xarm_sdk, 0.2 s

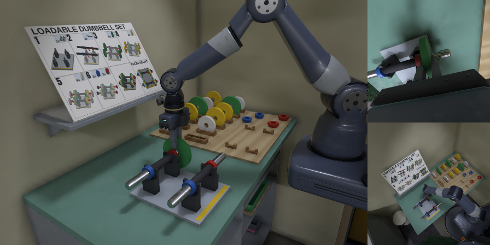R 518 218 117, 0 0 -100, -1 -100 0, 15. Base. Camera 29 863 517, 53 -76 -37, -83 -56 -3
arm.set_servo_cartesian([518.2, 218.0, 117.4, -179.9, 0.2, -0.5])
arm.set_gripper_position(116)
base.move(0.0, 0.0, 0.0)

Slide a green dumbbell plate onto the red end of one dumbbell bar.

arm.set_servo_cartesian([517.9, 223.2, 121.0, -179.9, 0.2, -0.6])
arm.set_gripper_position(0)
base.move(-0.2, -0.2, 0.0)
